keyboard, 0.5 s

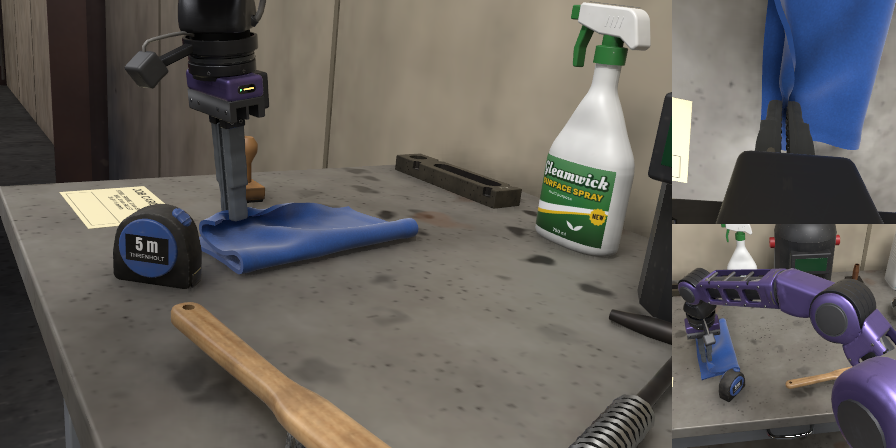R -89 207 684, 10 99 10, 63 1 -78, 4. Camera 249, 2 30 95, 100 -8 0

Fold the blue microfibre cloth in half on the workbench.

> z14
